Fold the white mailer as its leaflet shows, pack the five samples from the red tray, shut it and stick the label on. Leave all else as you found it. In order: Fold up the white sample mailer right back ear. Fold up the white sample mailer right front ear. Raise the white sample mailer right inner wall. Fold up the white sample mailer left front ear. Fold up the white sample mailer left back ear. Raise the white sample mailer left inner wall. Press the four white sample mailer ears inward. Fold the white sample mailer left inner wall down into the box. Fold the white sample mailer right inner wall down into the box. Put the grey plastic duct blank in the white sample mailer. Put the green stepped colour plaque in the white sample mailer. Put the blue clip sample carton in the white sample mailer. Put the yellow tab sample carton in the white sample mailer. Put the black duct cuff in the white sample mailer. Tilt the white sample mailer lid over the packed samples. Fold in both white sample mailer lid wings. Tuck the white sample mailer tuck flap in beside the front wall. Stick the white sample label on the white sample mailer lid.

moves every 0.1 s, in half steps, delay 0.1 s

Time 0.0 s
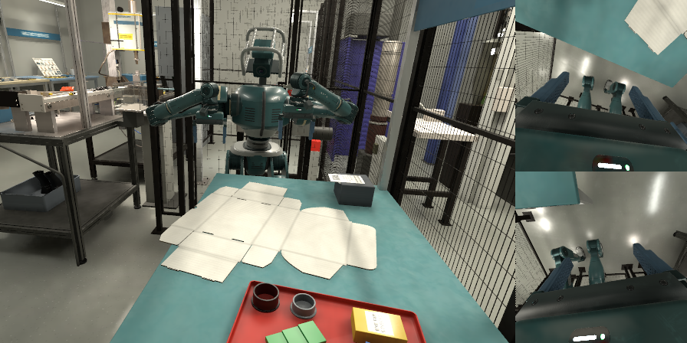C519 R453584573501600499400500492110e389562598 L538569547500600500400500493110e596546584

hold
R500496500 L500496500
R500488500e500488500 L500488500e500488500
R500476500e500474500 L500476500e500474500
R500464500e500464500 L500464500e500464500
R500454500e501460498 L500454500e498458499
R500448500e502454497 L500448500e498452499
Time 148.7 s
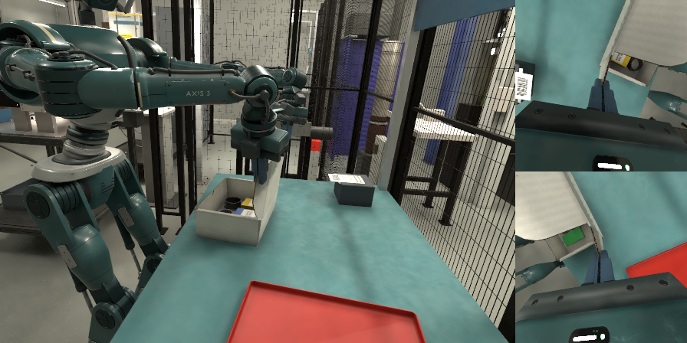C519 R504562412508595530586509450002e426512375 L522562486491595470400491503002e475512557

R487500510498532499500 L484498498502466497500
R486500512497534498500 L484498495501464496500
R484500513498536496500 L482498494499464494500
R484502513498536496500 L481498492499462494500
R486502514498534496500e487490490 L481498492499464494500e495488519
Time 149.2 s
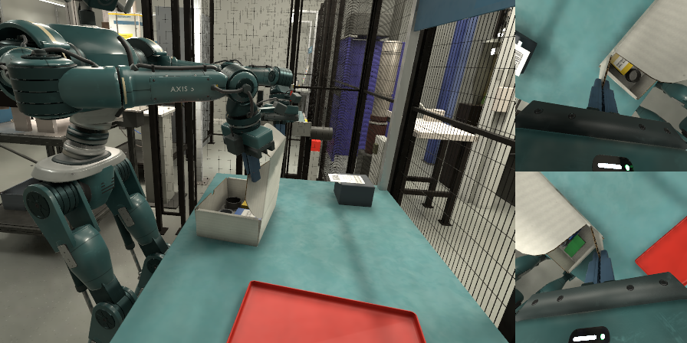C519 R500562415520595522565504424002e419512369 L517562485506595470405496468002e473511566

R486502514497534498500 L481498492499464494500
R486502514498534496500 L481500492499464494500
R485504516499534494500 L482500491498464493500
R486504517501534493500 L482500491496464492500
R486504517501534493500 L483500489496464492500
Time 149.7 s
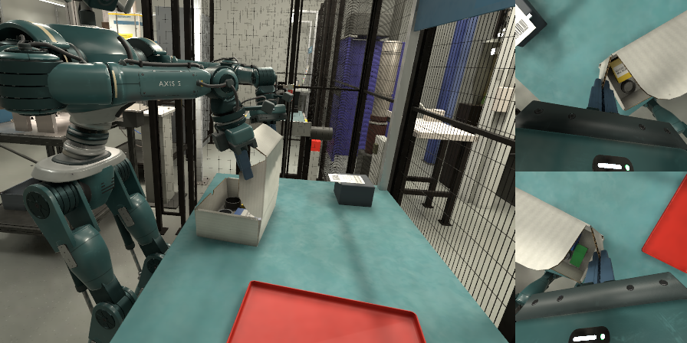C519 R496562418532594512538499407002e417510367 L512563484521594474421501439002e472510568

R486506517501534493500 L483502489495464491500
R486506517501534493500 L482502488495464491500
R488508518501534493500 L482502488495464491500
R488508518502534491500 L483504486493464489500e504502488
R488510518503534490500 L483506486492464488500e504504488
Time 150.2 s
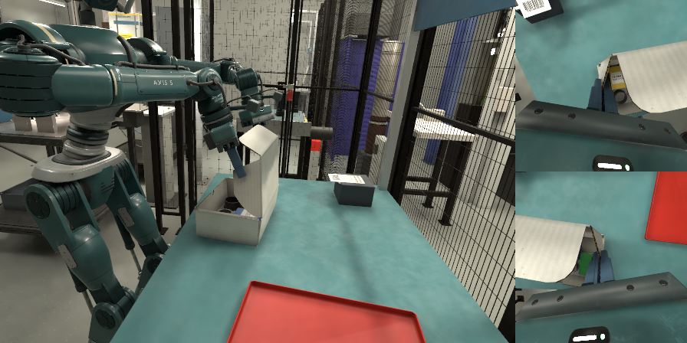C519 R493563422541591501510497401002e417511367 L508563482534592480443503418002e472510567

R488510518503534490500 L483504486490466487500e506504479
R489510520503534490500 L483506486492466488500
R488510518502532488500 L486506486491468485500
R485516516500522484500e508510506 L485510490492476481500
R480520512497512478500 L481514495491488475500
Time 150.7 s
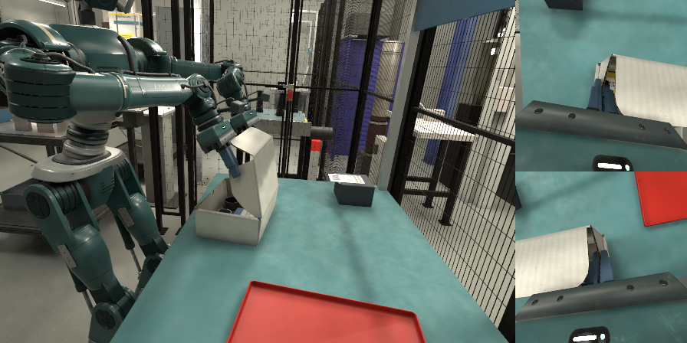C519 R490565426551585487475500403002e420514370 L503566480550586487475500403002e474513562

R478522511496506476500 L478516498493494474500
R480522509495504478500 L477516500493496474500
R481524508495500478500 L480518499494498475500
R481528505492498478500 L483520499496502473500
R481530505490496477500 L484522500497504472500e497526495
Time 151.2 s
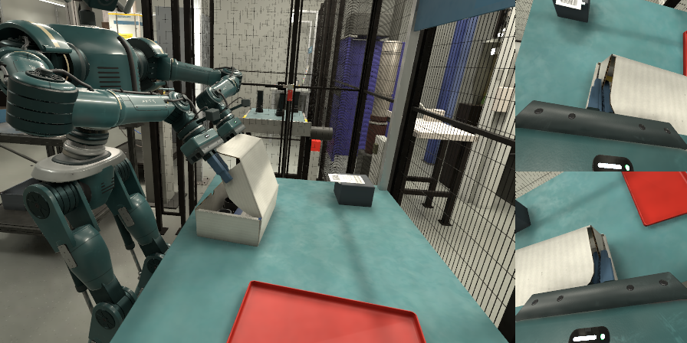C519 R485569428569570481471503404002e418521369 L498570480569571484480498402002e473520563

R482530504490496477500 L483522502497504472500e498522493
R483530505491496480500 L483522502498504473500e496528492
R483530505491496480500 L483522502498504473500e495534491
R485532503489496478500 L486524502498506473500e493534489
R486534502487496477500 L486526502498506470500e494534488
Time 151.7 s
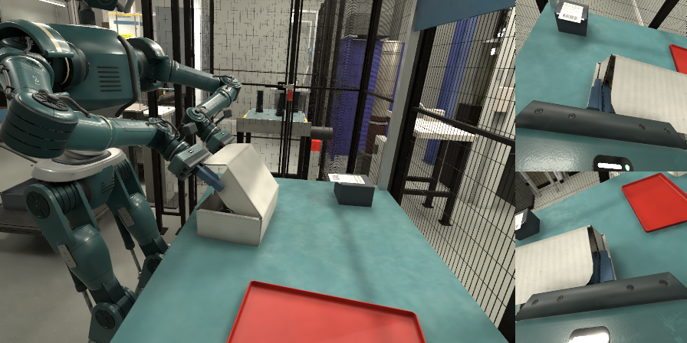C519 R481575429584550479474503403002e415530370 L494576482584551480478499403002e471528561

R489534501487496477500 L487526500498504470500
R489532501487498477500e500534516 L487526500498504473514
R492522501e503518512 L491516498501504483510
R497512500494500498500
hold
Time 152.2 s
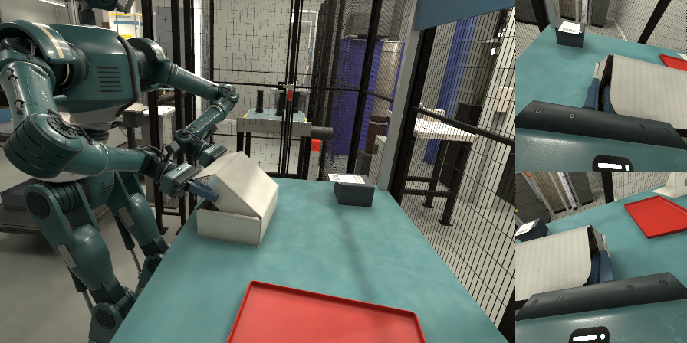C519 R478581430592531478477500403002e415536372 L491582482592533477475501403012e470534558

L496500502
L466488511502502501500
L439478523506502505500
L453476534516506512500e502476527
L490478538524508519500
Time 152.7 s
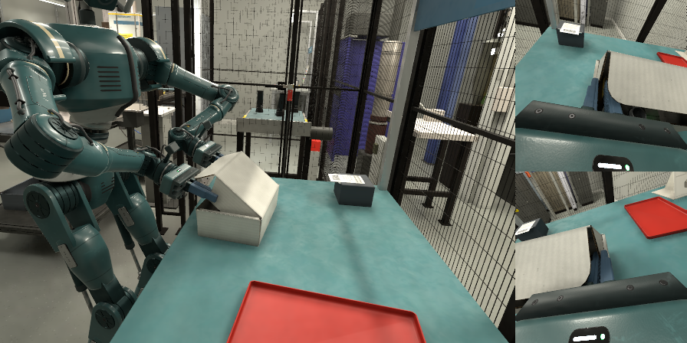C519 R478581430592531478477500403002e415536372 L484580485591534476473503404012e469535560

L509480537528512522500
L510480533530512524540
L510480523529516521540
L510480513529518521540
L511480506528520520534e501434521
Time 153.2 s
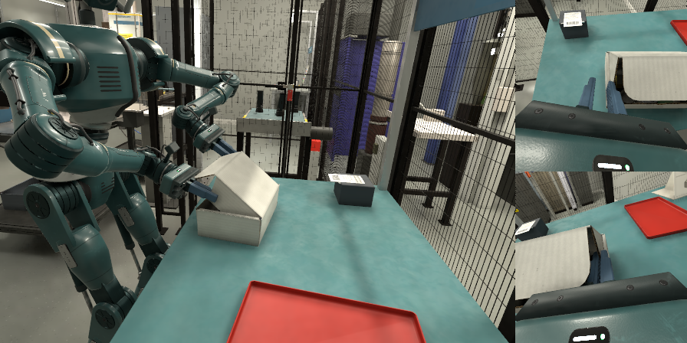C519 R478581430592531478477500403002e415536372 L484574494579557478459522411030e469517572

L507480501527522521500
L508478496526524518500
L508478496526522518500
L508478493526522518500
L507478491526524518500
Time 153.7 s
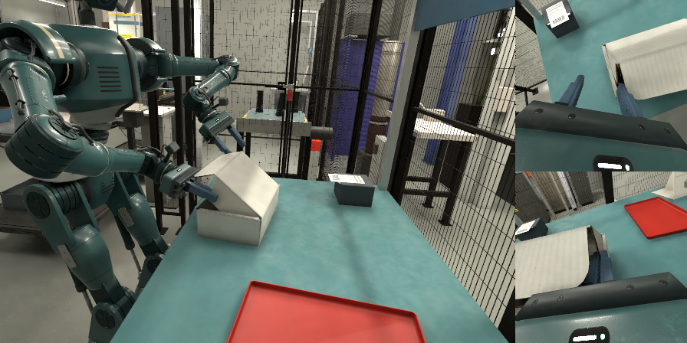C519 R478581430592531478477499403002e415536372 L486568494564575480439533428060e469503574

L506478487525526517500
L504480485523524516500
L502488488513516510500
L501494493
L500498497499500502500
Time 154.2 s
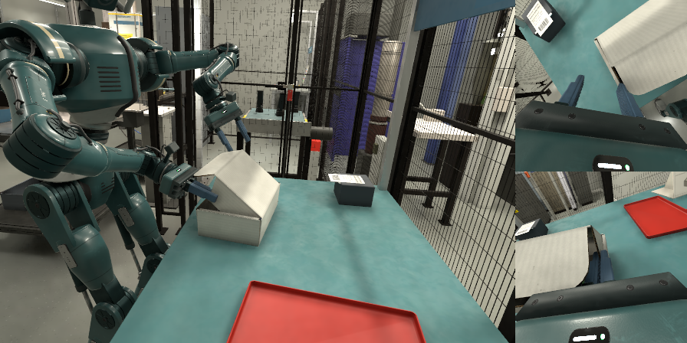C519 R478581429592532478477501403002e414536372 L487564491551585485423537448060e470496571

hold
hold
L501492486506512505500
L503486474515522510500
L499482456520530511500
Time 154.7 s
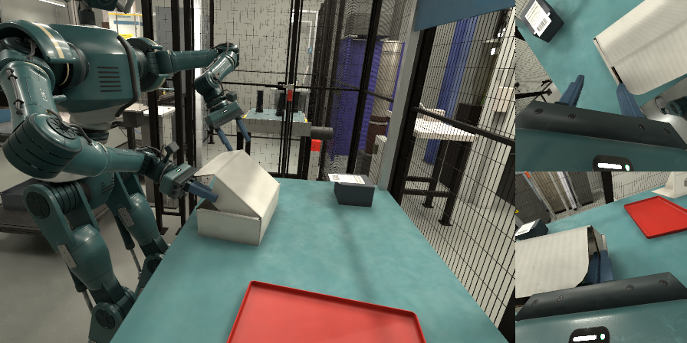C519 R478581429592532478476501403002e414536372 L488563491548587487420538454059e470493569

L495486445518534509500e514470444
L494492437518534506500
L494494437518534504500
L494496434515536504500
L493496435515536504500
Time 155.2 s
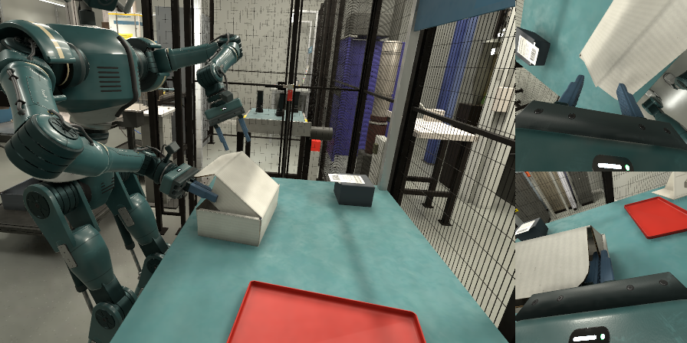C519 R478581430592531478477499403002e415536372 L486560476540591489409538486060e474488552

L491496434518536504500
L491498434518534504500
L491514447513530503500
R501506498500500503514 L490530458510524503500
R501506498500502503510 L493526477
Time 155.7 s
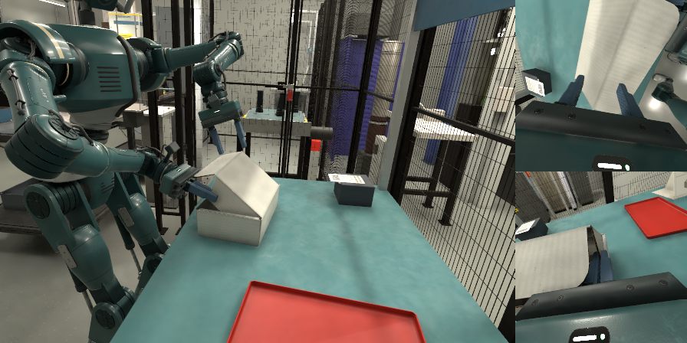C519 R478581430592531478477499403002e415536372 L483561461534594491408535519060e475490536

R502502497499502502500 L497512490503504500500
hold
R494496501
R463488504498500503500 L502500501
R437476506497498508500e487494487
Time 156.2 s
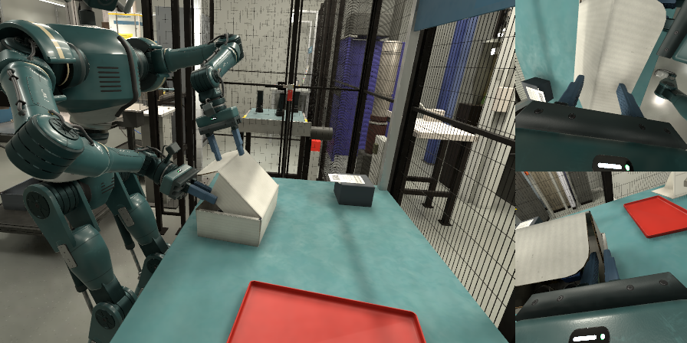C519 R478581430592532477476499403012e415536372 L483564458533594492409534523060e475490534

R443474491491494518500e483472474
R472478470486490527500e479446463
R490484461484488533500
R496486466484486533540
R504486472482482529540
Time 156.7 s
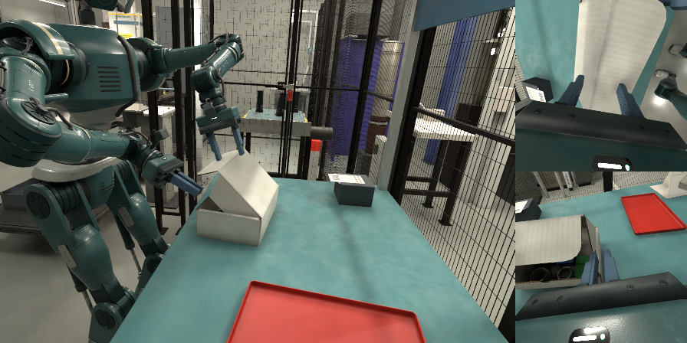C519 R467576426586546480484487402012e409528365 L483564459533594492409534523060e475490535

R510488477483478525540
R518492484484474520540
R522494489482470519540
R523496490481470518538
R525496491482470516500e493458492
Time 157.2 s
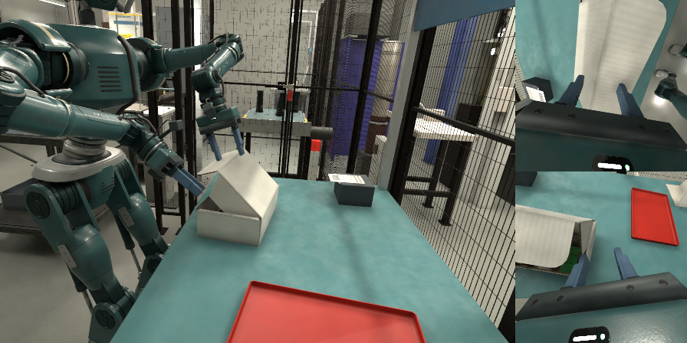C519 R470574420577562488509470405051e403515360 L483564459533594492409534523060e475490535

R526496490482470516500e500456497
R526494493482468516500
R526496493482468516500
R526496493482468516500
R526496493482468516500
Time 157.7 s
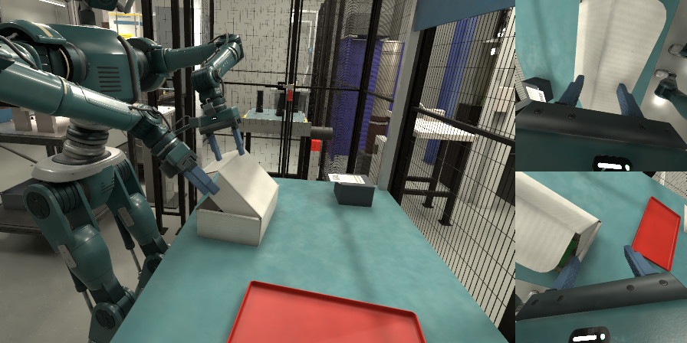C519 R478573418568573498542458420080e403503359 L483564459533594492409534523060e475490535

R526496493482468516500
R526496493481470518500
R527494491481470518500
R526494493482468516500e520478516
R525496491482468516500e519484515 Le500496500
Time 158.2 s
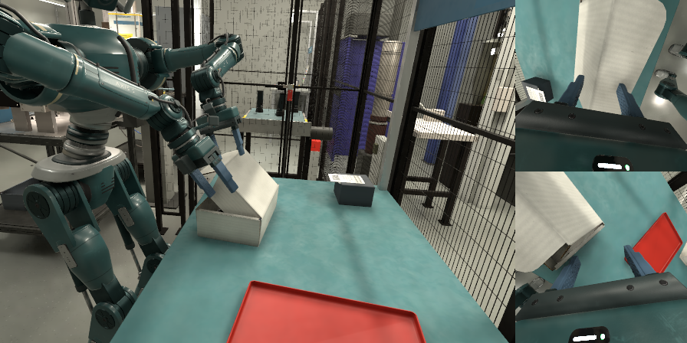C519 R484572416557582502567455440080e407495362 L483564459533594492409534523060e475490535

R523498493480468515500
R525498494480468515500
R525500497482468516500
R525498497482468516500
R526498500483466515500
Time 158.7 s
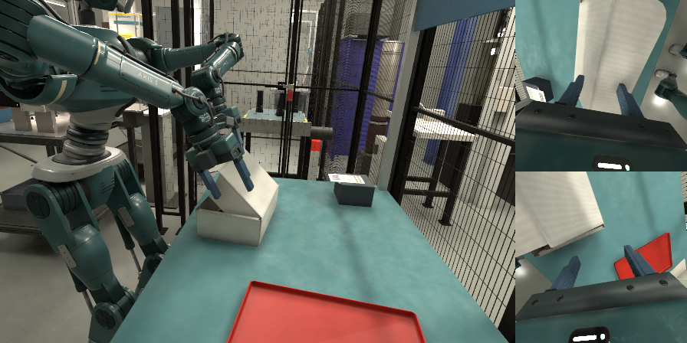C519 R491571414542591502588460473080e416490368 L483564459533594492409534523060e475490534

R524500501484466513500
R526502503484466513500
R525504504483466512500
R524504509486466512500
R524504511487466510500e532500533
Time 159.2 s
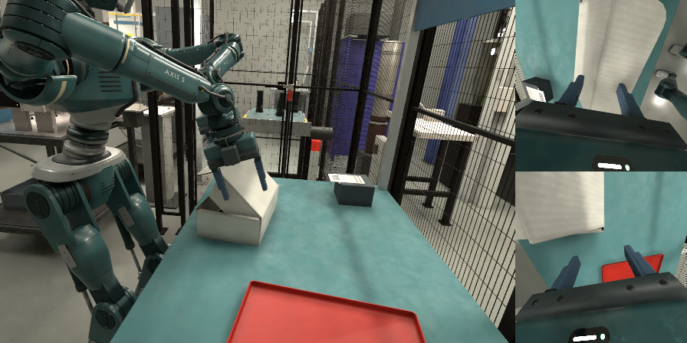C519 R497571414530595499595470506080e424491375 L483564459533594492409534523060e475490534

R524506514487464510500
R525508517488464508500
R524510521490462510500
R524510524493462509500
R523514529494462508500
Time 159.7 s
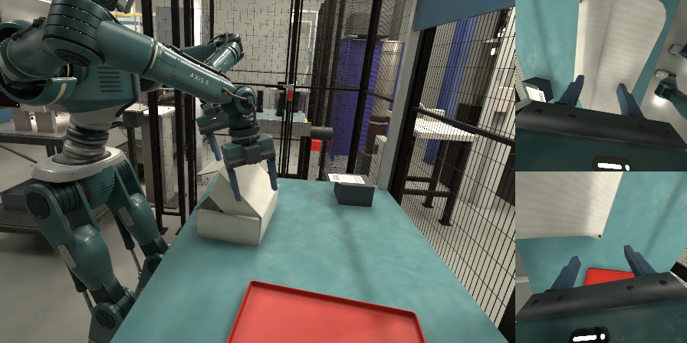C519 R503573418522598498591480536080e431492382 L483564459533594492409534523060e475490535

R522516533495462506500
R523516536495462506500
R523516539495462506500
R523516539495460506500e528518548
R521516537497460508500
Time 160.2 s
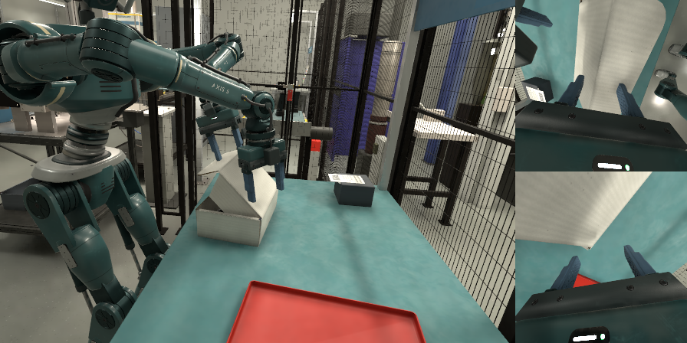C519 R509577427515599500575489566080e438499391 L483564459533594492409534523060e475490535

R521518537497462508500
R521518537497460508500
R522518540495460506500
R523516539495462506500
R520516536496464505500
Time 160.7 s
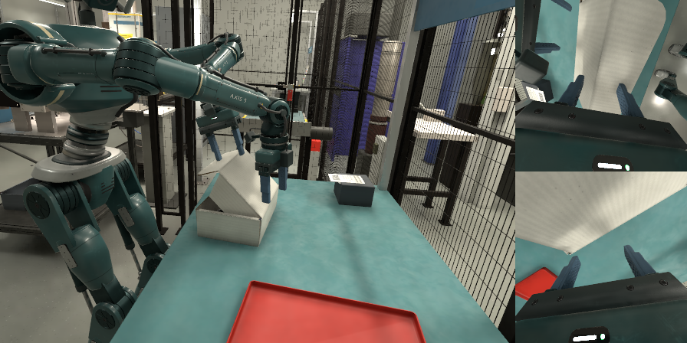C519 R515581437507600500547496588080e445506405 L483564459533594492409534523060e475490535

R518516532496466505500
R511512522498476503500
R507506511499488502500
hold
R502500501
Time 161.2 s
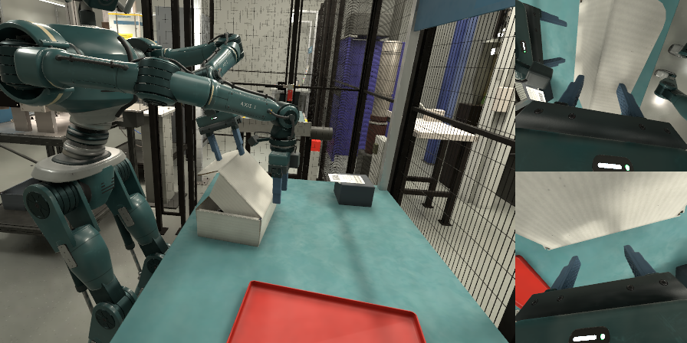C519 R519584444503600499524500597080e448512418 L483564459533594492409534523060e475490535

hold
hold
R496522499 L501522498
R488546498 L503546500
R483562499e498520496 L504560498
R484556500e497520495 L506560499
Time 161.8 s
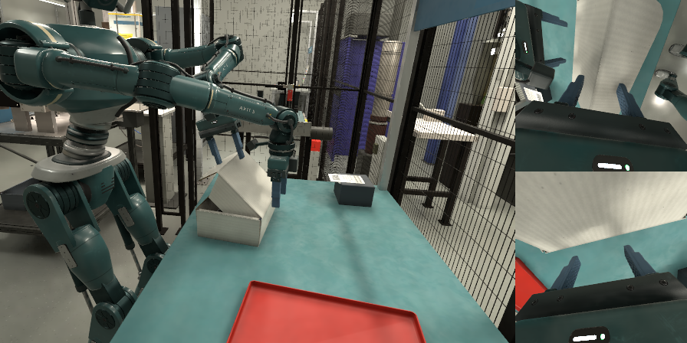C519 R517589444503600499524500597080e448514418 L483568458533594492409534523060e475492534

R488534503e500512497 L503558500
R493514502e500506497 L502552501
L500544500
L494536501499500502513
L488524503501500511500
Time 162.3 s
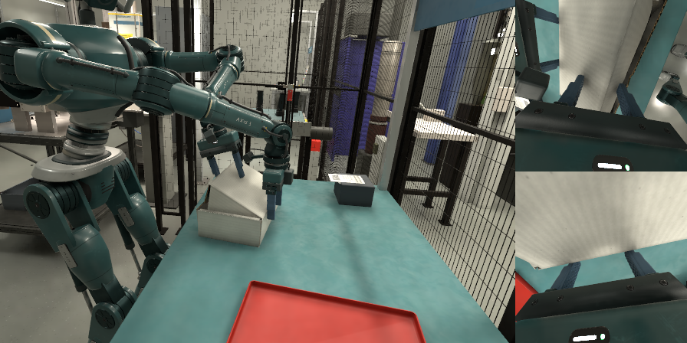C519 R515596444504600499524500597080e447517417 L483582458533594492409534523061e476501531

L481516505505500522522
R499502502500500500500 L474512507506500528500
L471516508506500528500e500510503
R500500500 L477524507506500528500
L482530504507500523500
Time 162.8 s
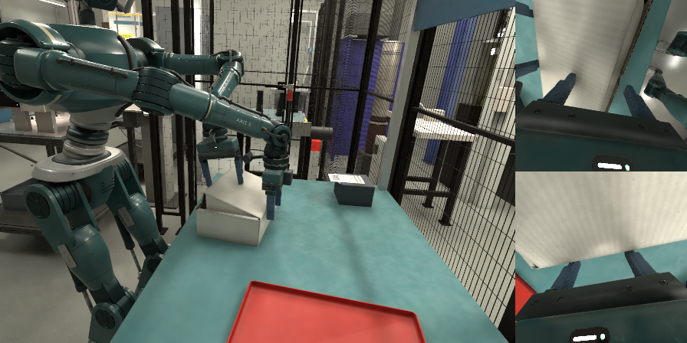C519 R515597444504600499524500597080e447517417 L478586460517598495405518524088e476503532

L488528503
L490524503501500506472
L500514500500500497500
L507508498497500490500
L511504496497500488500
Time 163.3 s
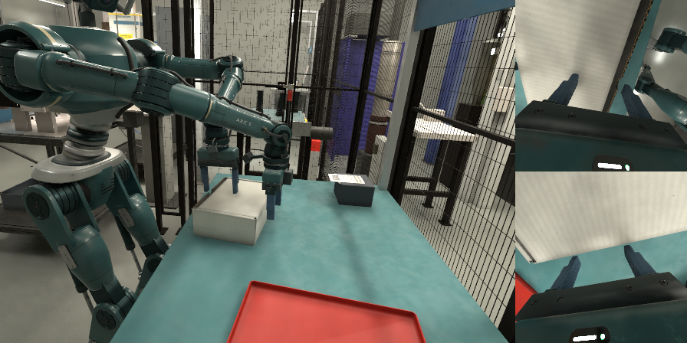C519 R515596444504600499524500597080e447517417 L476591460509600498403509524075e476508531

L514502496497500488500
R497500500 L518500496
R493500502 L518500496
R492500501 L520500498
R489496504 L517496498500500497500
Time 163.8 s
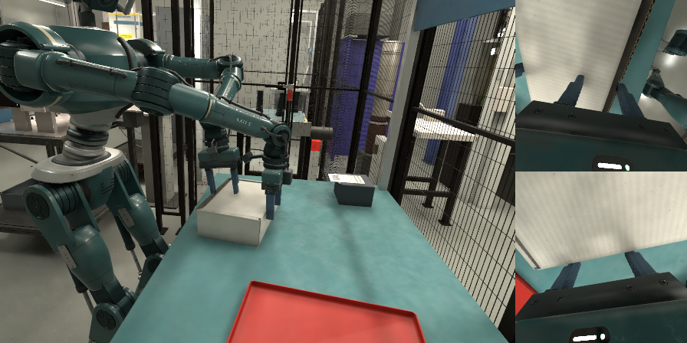C519 R515596444504600499525500597080e447517416 L479592459516599496404516524061e476507530

R504470501 L490478503497500490500
R520440498 L465454508495500481500
R522418497 L464428507495500478500e498442509
R511420499 L483416502495500478500e495436503
R506444499 L498438499497500485500
